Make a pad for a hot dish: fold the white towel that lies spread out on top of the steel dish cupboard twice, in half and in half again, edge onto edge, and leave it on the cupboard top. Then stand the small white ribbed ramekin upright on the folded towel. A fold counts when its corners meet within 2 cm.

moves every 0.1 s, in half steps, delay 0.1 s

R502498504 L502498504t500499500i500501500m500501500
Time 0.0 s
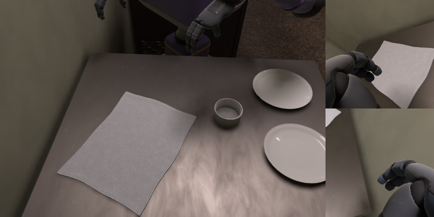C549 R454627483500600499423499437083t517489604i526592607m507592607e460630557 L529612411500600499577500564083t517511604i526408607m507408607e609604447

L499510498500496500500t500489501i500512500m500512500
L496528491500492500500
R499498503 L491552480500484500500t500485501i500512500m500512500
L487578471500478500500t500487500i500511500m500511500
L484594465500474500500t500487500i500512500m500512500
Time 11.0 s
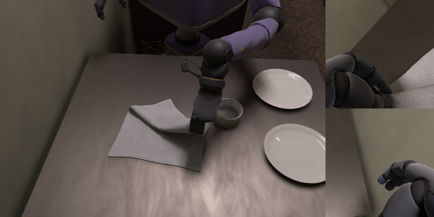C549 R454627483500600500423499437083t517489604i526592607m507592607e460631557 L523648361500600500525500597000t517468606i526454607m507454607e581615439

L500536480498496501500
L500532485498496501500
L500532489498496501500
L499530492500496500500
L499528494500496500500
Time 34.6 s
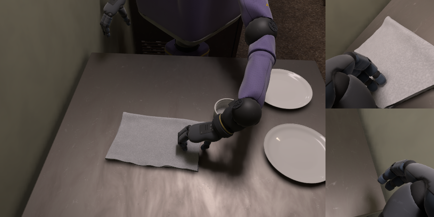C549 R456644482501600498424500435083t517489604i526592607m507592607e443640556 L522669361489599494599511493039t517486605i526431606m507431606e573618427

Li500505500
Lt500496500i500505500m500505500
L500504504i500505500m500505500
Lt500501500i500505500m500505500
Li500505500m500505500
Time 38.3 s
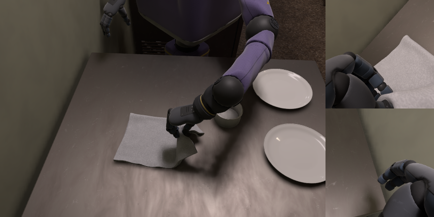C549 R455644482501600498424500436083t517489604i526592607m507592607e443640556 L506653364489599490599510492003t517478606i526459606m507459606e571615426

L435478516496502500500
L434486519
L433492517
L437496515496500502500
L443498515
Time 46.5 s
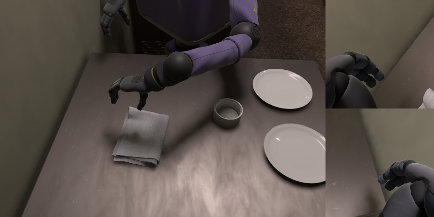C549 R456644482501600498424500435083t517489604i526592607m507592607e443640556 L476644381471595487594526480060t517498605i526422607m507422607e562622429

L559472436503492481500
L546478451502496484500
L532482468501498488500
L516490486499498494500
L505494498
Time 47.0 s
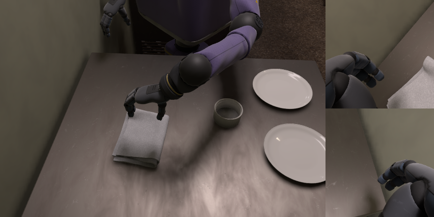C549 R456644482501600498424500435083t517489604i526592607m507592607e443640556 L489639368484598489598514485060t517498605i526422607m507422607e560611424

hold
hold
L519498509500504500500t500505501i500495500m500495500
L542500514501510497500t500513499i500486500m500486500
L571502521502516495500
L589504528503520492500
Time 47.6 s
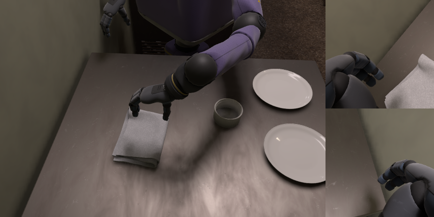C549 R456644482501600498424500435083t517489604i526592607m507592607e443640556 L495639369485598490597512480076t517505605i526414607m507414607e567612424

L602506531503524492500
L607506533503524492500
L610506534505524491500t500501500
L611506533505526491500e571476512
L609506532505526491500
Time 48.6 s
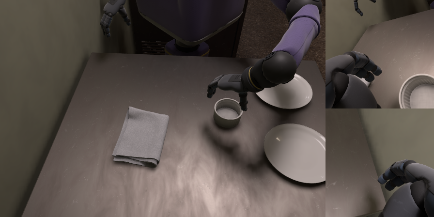C549 R456644482501600498424500435083t517489604i526592607m507592607e443640556 L550644385498600499580501441083t517511604i526408607m507408607e603599432

L525500511
hold
hold
hold
Lt500501499i500499499m500499499
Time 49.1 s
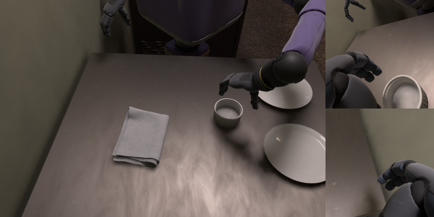C549 R455644482501600498424500435083t517489604i526592607m507592607e443640556 L554644386500600500578500438083t517511604i526408607m507408607e604597433

Lt500507497i500493496m500493496
Lt500513492i500486491m500486491
Lt499516490i500482488m500484490
Lt500513490i500485489m500489492
Lt500509492m500491493
hold
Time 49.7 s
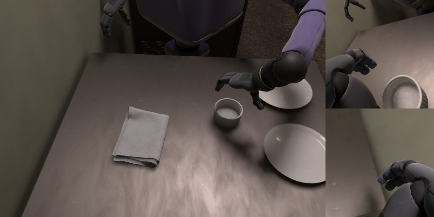C549 R456644482501600498424500435083t517489604i526592607m507592607e443640556 L554644386500600500578500438083t517528594i526390595m507390595e604597433

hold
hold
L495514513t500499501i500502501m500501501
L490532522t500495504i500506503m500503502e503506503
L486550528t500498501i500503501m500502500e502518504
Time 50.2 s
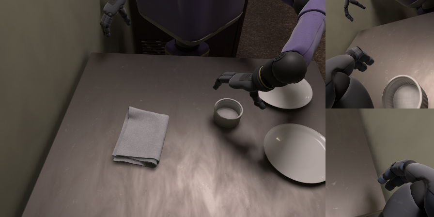C549 R456644482501600498424500435083t517489604i526592607m507592607e443640556 L553647387500600500578500438083t517530591i526388593m507388593e605597433

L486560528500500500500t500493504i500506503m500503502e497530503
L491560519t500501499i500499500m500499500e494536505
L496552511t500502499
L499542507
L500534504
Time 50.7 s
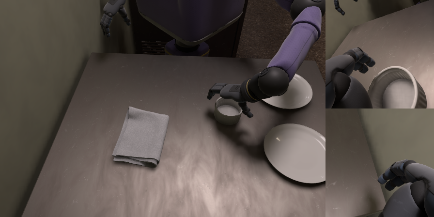C549 R456644482501600498424500435083t517489604i526592607m507592607e443640556 L551661391500600500578500437083t517527593i526390594m507390594e604604434

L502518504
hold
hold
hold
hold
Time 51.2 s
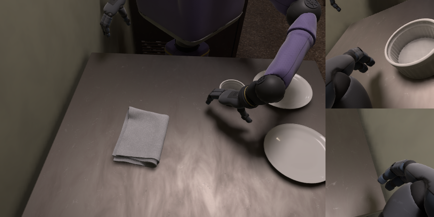C549 R456644482501600498424500435083t517489604i526592607m507592607e443640556 L551666391500600500578500437083t517529592i526389594m507389594e603607435

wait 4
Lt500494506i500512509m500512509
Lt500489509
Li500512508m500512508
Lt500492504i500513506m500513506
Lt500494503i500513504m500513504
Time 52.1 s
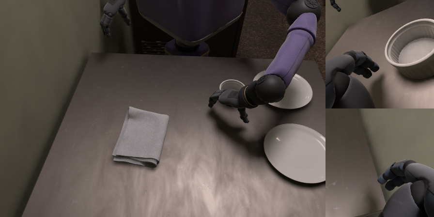C549 R456644482501600498424500435083t517489604i526592607m507592607e443640556 L551666391500600500578500437083t517519600i526403604m507403604e603607435

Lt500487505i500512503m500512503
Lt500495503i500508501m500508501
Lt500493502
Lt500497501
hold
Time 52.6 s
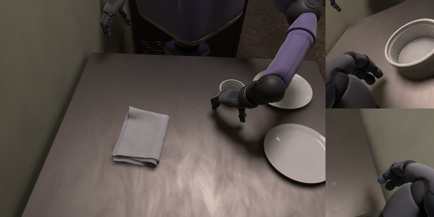C549 R456644482501600498424500435083t517489604i526592607m507592607e443640556 L551666391500600500578500438077t517508605i526416606m507416606e603607435

Lt500495501
hold
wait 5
L501480502t500510498i500488498m500488498
L502458504t500518493i500476490m500477491
L502440505t500524487i500475487m500475487
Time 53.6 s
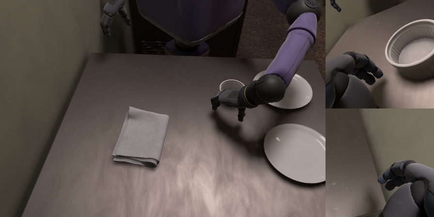C549 R456644482501600498424500435083t517489604i526592607m507592607e443640556 L551663391500600500578500438083t517508605i526410606m507410606e604604434

L506434508t502518488
L508450514500498500500t501510491i500493494m500493494
L509474520t501504496e520478511
L507486525502498499500
L508486527500496500500
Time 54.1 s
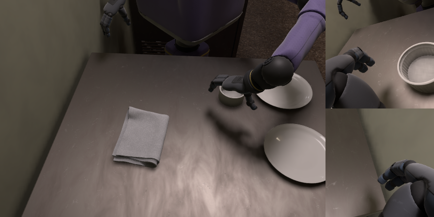C549 R456644482501600498424500435083t517489604i526592607m507592607e443640556 L552652394500600500579500438083t518530593i526389594m507389594e609597436

L509484525t499500499
L512486532500496500500e519542529
L517490552500494500500e527558545
L523500566500492500500
L525508565500490500500
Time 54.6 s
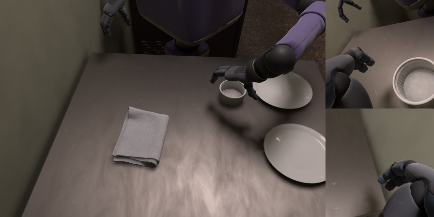C549 R455644482501600498424500435083t517489604i526592607m507592607e443640556 L555650403500600500581500442083t517530592i526389594m507389594e616610447

L520518555500492500500
L510532533
L502542514
L501544506
L500540504
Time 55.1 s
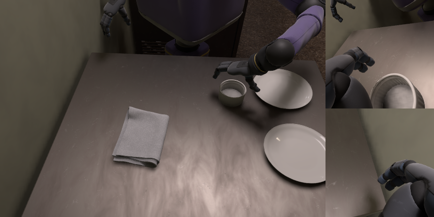C549 R455644482501600498424500435083t517489604i526592607m507592607e443640556 L558659413500600500584500446083t517530592i526389594m507389594e620617456

L500536504
L499526503
L501510502
hold
L502496504500498500500
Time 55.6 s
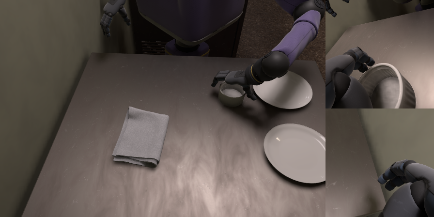C549 R456644482501600498424500435083t517489604i526592607m507592607e443640556 L558666413500600500584500446083t517530592i526389594m507389594e619618456

hold
L499498503500500500500
hold
hold
hold
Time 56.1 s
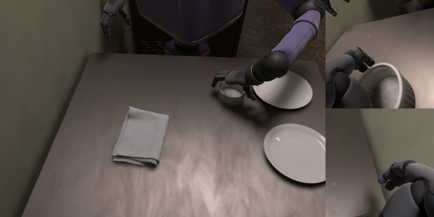C549 R456644482501600498424500435083t517489604i526592607m507592607e443640556 L558666413500600500584500446083t517530592i526389594m507389594e619618456

Lt500498502i500503503m500503503
Lt500492507i500511509m500511509
Lt500489509i500511509m500511509
Lt500490507i500512508m500512508
Lt500493504i500513506m500513506
Lt500495502i500513504m500513504
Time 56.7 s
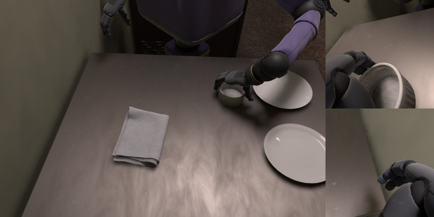C549 R456644482501600498424500435083t517489604i526592607m507592607e443640556 L558666413500600500584500446083t517519600i526402603m507402603e619618456

Lt500502499i500512502m500499500
Lt500499500i500503501m500501500
Lt500487504i500510501m500502500
Lt501475506i500521501m500509501
Lt501477505i500521501m500509501
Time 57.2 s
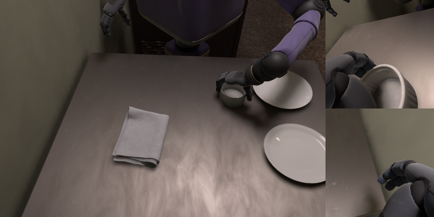C549 R456644482501600498424500436083t517489604i526592607m507592607e443640556 L558666413500600500584500446083t517512603i526411606m507411606e619618456

Lt501477505i500529499m500517501
Lt500472503m500518501
Lt499472503i500529499
hold
L502496504
L502482504
L499462503
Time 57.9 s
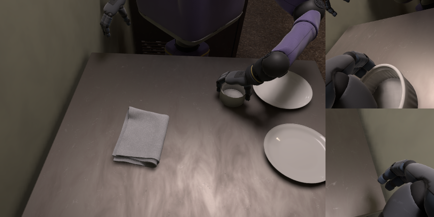C549 R456644482501600498424500435083t517489604i526592607m507592607e443640556 L559666413500600500584500446083t518510604i526411606m507411606e619618456

L496442502
L492430497500496500500t498478502i500527500m500516501
L471438485500488500500t497480503i500526501m500516502e492476473
L443452471500480500500t497481502i500526501e482466455
L422470458500474500500t497480502i500528501m500520502e471464445
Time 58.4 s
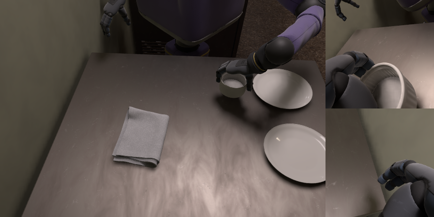C549 R456644482501600498424500435083t517489604i526592607m507592607e443640556 L554652410500600500587500451083t518510604i526408605m507408605e618613450

L413484454500470500500t497476503i500532500m500522502e465458441
L425492461501474502500e468456449
L446494474499482503500e476454461
L460494481498486501500t497475502i500533499e482450469
L461494482498486501500e477452469
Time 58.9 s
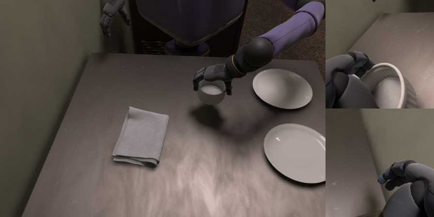C549 R455644482501600498424500435083t517489604i526592607m507592607e443640556 L535649399500600501596500471083t518511604i526409605m507409605e610600438

L463496482500486500500e475468474
L466494483500486500500t497476502i500531500m500519502e474498481
L467492484498488501500t497477502i500530500e475524489
L467496486498488501500e473542493
L465494485498488501500i500533499m500520502e468548492
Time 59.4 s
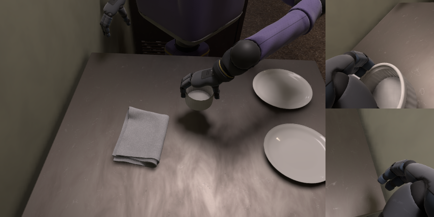C549 R456644482501600498424500435083t517489604i526592607m507592607e443640556 L526649394500600500599500483083t517510604i526409605m507409605e604601433

L465494485500490500500i500531500m500522502e464550494
L455492479500486500500e452548491
L434492466498478501500t496477502i500533499m500520502
L415492457498472501500
L407492454498468501500
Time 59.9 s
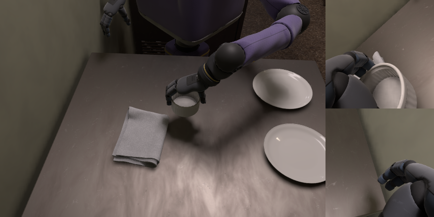C549 R456644482501600498424500435083t517489604i526592607m507592607e443640556 L512648386500600500600500499083t517510604i526409605m507409605e588613429

L403490451498466501500
L406490452498468501500
L412496456498470501500
L425508461498472501500
L443522471498478501500
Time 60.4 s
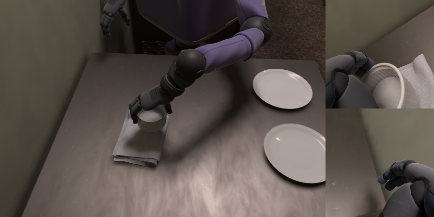C549 R455644482501600498424500436083t517489604i526592607m507592607e443640556 L488648372500600501596500529083t517510604i526409605m507409605e561616426

L469536485t496478502i500534499m501521502
L491540495498496501500
L501538502
L502528504
L502512504
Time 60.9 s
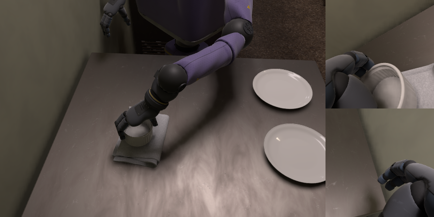C549 R456644482501600498424500435083t517489604i526592607m507592607e443640556 L482658369499600500593501536083t517510604i526409605m507409605e555619427

hold
Lt495479502
hold
L502498504
L502502504
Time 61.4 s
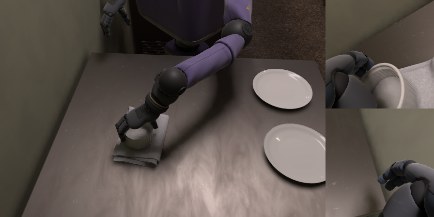C549 R456644482501600498424500435083t517489604i526592607m507592607e443640556 L482660369499600500593501536083t517510604i526409605m507409605e555619428

L499504503
L499504503
L500504504
L502506504
L502508504
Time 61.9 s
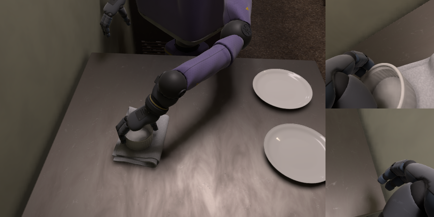C549 R456644482501600498424500435083t517489604i526592607m507592607e443640556 L482662368499600500593501536083t517510604i526409605m507409605e555620428

L502494504
hold
hold
Lt496480502i500535499m501522502
hold
hold
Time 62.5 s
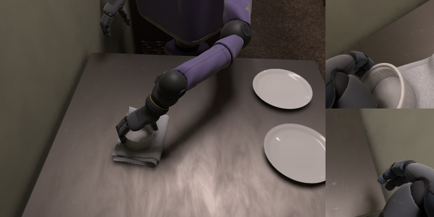C549 R456644482501600498424500435083t517489604i526592607m507592607e443640556 L482662368499600500593501536083t517513603i526408605m507408605e555620428

L502498504t496482503i500529500m501517502
Lt498492502i500514502m500509502
Lt501500500i500499500m500499500
Lt500501500i500497500m500497500
Lt500502499i500496499m500496499
Lt500508496i500490494m500490494
Lt500513491i500485489m500488491
Lt500512491i500489492m500487491
Lt501507493i500496497m500496497
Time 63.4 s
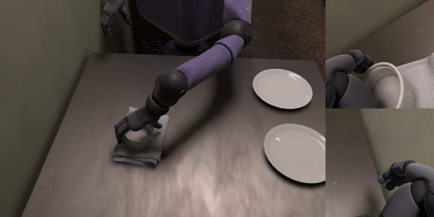C549 R456644482501600498424500435083t517489604i526592607m507592607e443640556 L482662368499600500593501536083t517526596i526393597m507393597e555620428

Lt500500499i500501501m500501501
Lt498497502i500503502m500503502
Lt499497503
Lt500498502i500501501m500501501
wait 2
L500484504
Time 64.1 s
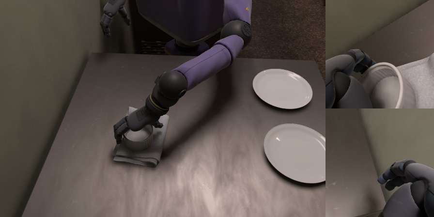C549 R456644482501600498424500435083t517489604i526592607m507592607e443640556 L482662368499600500593501536083t516524596i526395598m507395598e555620428

L500468504
L502450504
L502436504
L507426510
L512422521
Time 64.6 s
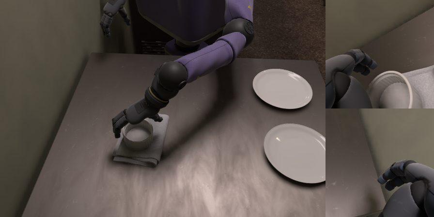C549 R456644482501600498424500435083t517489604i526592607m507592607e443640556 L482651369499600500593501536083t517524597i526395599m507395599e557616426

L518422531
L523424540502500499500
L521438537
L517454528
L510474517
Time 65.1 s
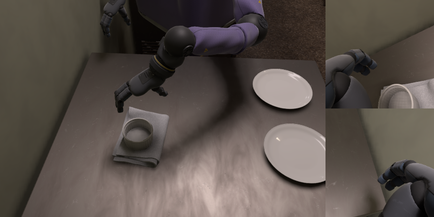C549 R456644482501600498424500435083t517489604i526592607m507592607e443640556 L487633377500600500593500536083t517524596i526395599m507395599e566612424

L502488510
hold
L502496504
hold
hold
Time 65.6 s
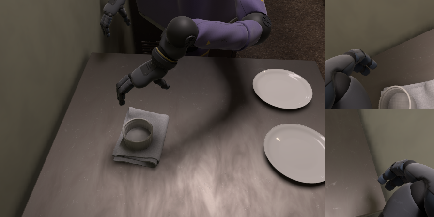C549 R455644482501600498424500435083t517489604i526592607m507592607e443640556 L487631378500600500593500536083t517524596i526395599m507395599e566612424

hold
hold
hold
hold
hold
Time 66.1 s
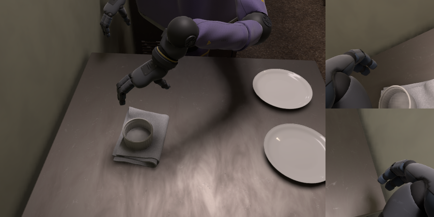C549 R456644482501600498424500435083t517489604i526592607m507592607e443640556 L487631378500600500593500536083t517524596i526395599m507395599e566612424

hold
hold
hold
hold
hold
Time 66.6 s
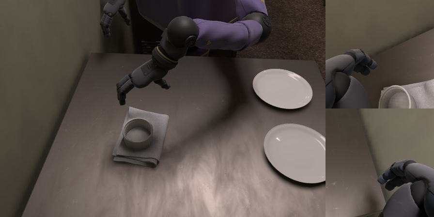C549 R456644482501600498424500435083t517489604i526592607m507592607e443640556 L487631378500600500593500536083t517524596i526395599m507395599e566612424

done
